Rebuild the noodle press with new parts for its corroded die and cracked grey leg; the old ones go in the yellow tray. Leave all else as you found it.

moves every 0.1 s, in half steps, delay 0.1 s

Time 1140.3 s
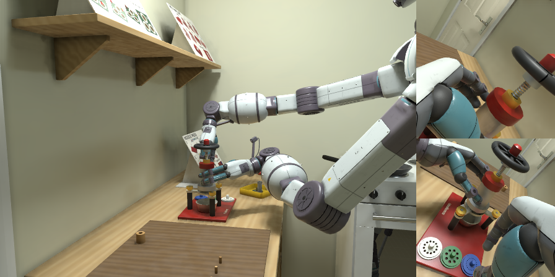C507 R501574626500600500467500406015t522533653i523583655m509554593e611506626 L500577578414535538541500591068t522487654i534398655m509398655e575575473

hold
Lt500499500i500501500m500502500e493496499
Lt500495500i500504500m500505500
Le489492497
Lt500496500i500505500m500505500
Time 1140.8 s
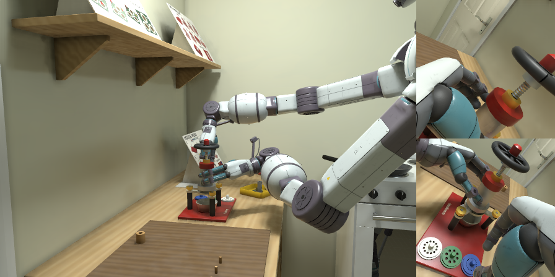C507 R501574626500600500467500406015t522533653i523583655m509554593e611506626 L500577578414535538541500591063t522484654i534400655m509402655e574575473

Lt500496500i500505500m500505500
Lt500496500i500506500m500505500
Lt500496500i500506500m500505500
L498498501501500502500t500496500i500506500m501505500
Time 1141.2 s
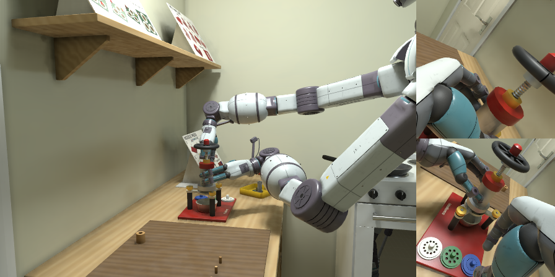C507 R501574626500600500467500406015t522533653i523583655m509554593e611506626 L500577578414535538541500591050t522479654i534408655m509408655e573574473

Lt499496500i500507500m501505500
Lt499495500i500507500m500500499
Lt500495499i500504499m500503499
L501500502t501483496i499508497m499508497
Lt502472493i498514496m499514496
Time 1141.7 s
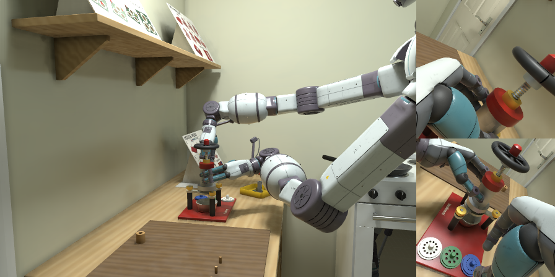C507 R501574626500600500467500406015t522533653i523583655m509554593e611506626 L500577578414534538541500591045t521476654i534412655m509411654e573574473

L501500502500502500500t503470492i498516496m499515495
L502500499500508500500t503470492i498517496m499516495e483498480
L498500496500518500500e484506461
L497500495500528500500
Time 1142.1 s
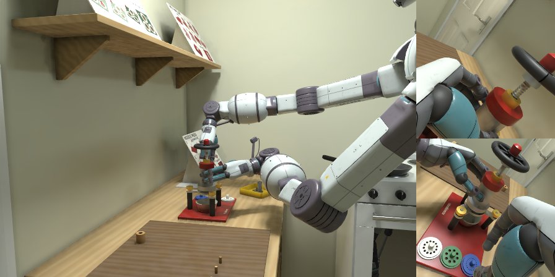C507 R501574626500600500467500406015t522533653i523583655m509554593e611506626 L500577578416534542544500590042t521474653i534412655m509411654e571574469

L497500495500534500500
L497500495500538500500
L497500495500538500500
L497500495500538500500e467496418
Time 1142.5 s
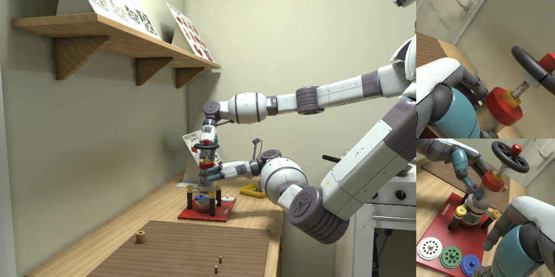C507 R501574626500600500467500406015t522533653i523583655m509554593e611506626 L500577577426534558562500578042t521474653i533412655m508411654e568576457

L495500496500538500500e464488420
L495500496500538500500e464484422
L496500497502538499500e467480422
L496500497502538499500e467476427
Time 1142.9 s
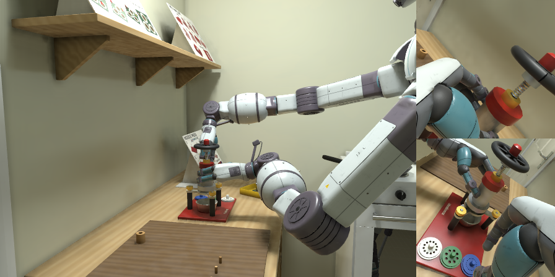C507 R501574626500600500467500406015t522533653i523583655m509554593e611506626 L499577577447534578583500556042t522474653i534412655m508411654e560573437

L495500498500540500500e466470430
L495500498500540500500e465466435
L496500500500538500500e465464439
L496500500500538500500e464460447
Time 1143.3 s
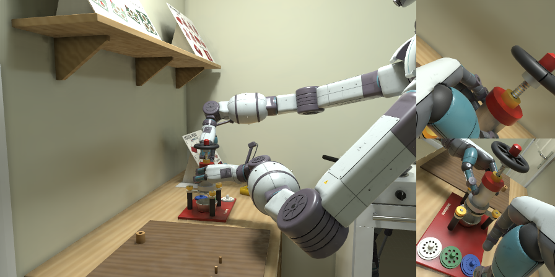C507 R501574626500600500467500406015t522533653i523583655m509554593e611506626 L499577577470534589595501531042t522474653i534411655m508411654e552566423

L496500500499538498500e464456451
L496500502499538498500e462450456
L496500502502538499500e461448464
L497502504500540500500
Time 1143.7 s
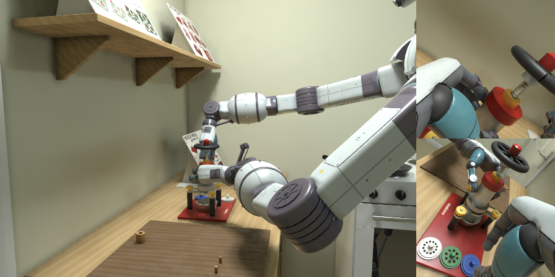C507 R501574626500600500467500406015t522533653i523583655m509554593e611506626 L498577577495534594600500505042t522473653i534411655m508411654e545556414

L497500504499540498500
L497500504499538498500
L498502505500538500500
L498500505500538500500
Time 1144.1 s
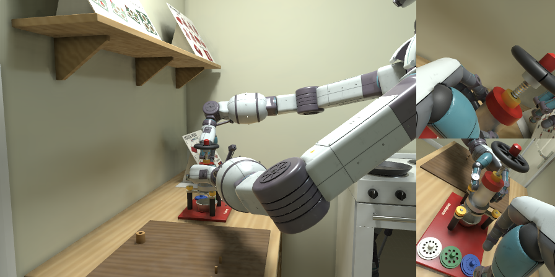C507 R501574626500600500467500406015t522533653i523583655m509554593e611506626 L498577577521534592597500478042t522473653i534411655m508411654e536544411

L498500505499538498500
L499500507497538499500
L499500507498538501500
L499500507498538501500
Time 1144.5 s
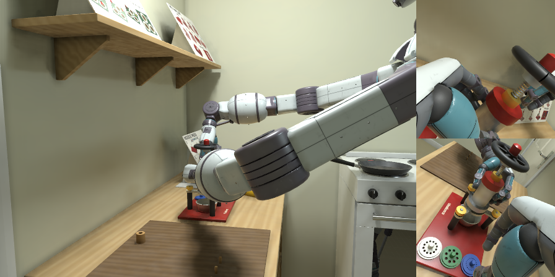C507 R501574626500600500467500406015t522533653i523583655m509554593e611506626 L497577577545534583588500452042t521473653i534411655m508410654e527527416

L499500507498538501500e474444558
L500500509498540501500e482458565
L500500509498538501500
L502500508498534501500
